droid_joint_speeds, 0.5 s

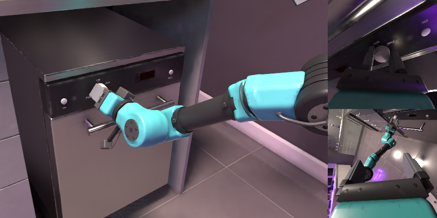R joints 15 27 131 120 39 49, 519 -179 951, 71 56 -43, 20 -75 -63, 94. L joints 0 108 24 -46 -40 -23, 949 35 644, 87 -50 -1, 40 68 62, 38. Camera 578 670 1056, 25 -82 -52, -94 -34 9

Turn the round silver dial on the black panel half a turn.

[0.00, 0.00, 0.00, 0.00, 0.00, 0.00, 0.00, -0.01, -0.06, 0.12, 0.10, -0.05, -1.11, 0.70]
